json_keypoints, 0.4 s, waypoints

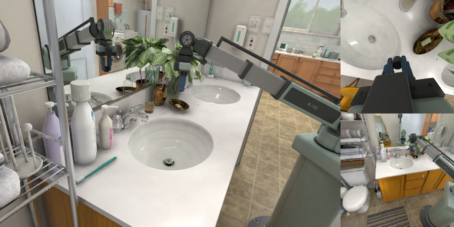R 737 -344 176, 0 1 -100, -31 -95 -1, 24. Camera 1122 523 480, -33 -84 -43, -94 32 11
{"arm": {"points": [737.8, -345.5, 296.0, 744.3, -323.3, 176.1, 730.5, -365.5, 175.8]}}

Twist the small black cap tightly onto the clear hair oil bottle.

{"arm": {"points": [817.8, -380.4, 338.5, 819.6, -369.7, 218.5, 814.2, -389.7, 218.5]}}
